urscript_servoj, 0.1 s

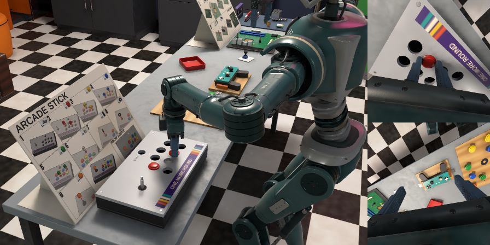R joints -23 134 45 118 131 -83 51, 353 -222 1147, 0 0 -100, 0 100 0, 110. L joints 82 99 -92 126 -96 81 -111, 293 424 922, 0 1 -100, -67 75 0, 30. Torso joints 403. Base. Camera -300 1214 1629, 49 -69 -53, -81 -58 1
servoj([-0.4013, 2.3344, 0.7818, 2.0509, 2.2882, -1.4456, 0.8833]) # right
rq_move(0) # right
servoj([1.4235, 1.7323, -1.6120, 2.1937, -1.6683, 1.4065, -1.9436]) # left
rq_move(185) # left
set_torso([0.403])
set_base([0.000, 0.000, 0.0000])

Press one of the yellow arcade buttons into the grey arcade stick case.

servoj([-0.4011, 2.3335, 0.7813, 2.0515, 2.2878, -1.4455, 0.8831]) # right
servoj([1.4367, 1.7316, -1.5861, 2.2118, -1.6497, 1.4404, -1.9278]) # left
rq_move(167) # left
set_base([0.000, 0.000, 0.0002])
